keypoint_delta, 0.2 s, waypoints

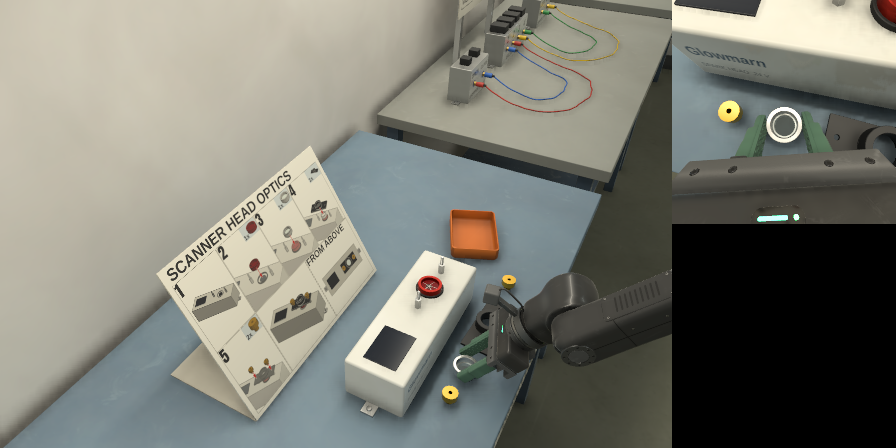R 203 842 674, -60 79 15, 24 0 97, 43. Base. Camera 1666, -2 62 79, 100 3 0

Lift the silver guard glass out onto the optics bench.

R500499500496500484504500517
